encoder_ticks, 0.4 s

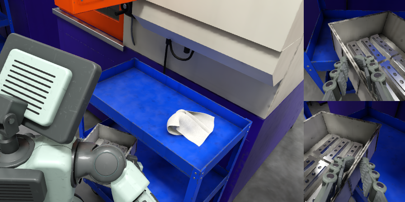R joints -49 44 4 142 -6 -34 60, 406 -260 570, 85 13 -51, 0 -97 -25, 23. L joints 13 27 -48 121 22 -48 23, 480 -80 570, 53 -68 -50, -67 -70 25, 22. Torso joints 157. Camera -370 -254 1450, 80 -9 -60, -4 -99 10
1493,2550,2093,3664,1985,1662,2727,23,2194,2352,1500,3429,2303,1506,2314,22,157

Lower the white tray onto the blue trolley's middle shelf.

1476,2522,2170,3639,2005,1679,2749,0,2356,2291,1418,3275,2506,1556,2193,0,158
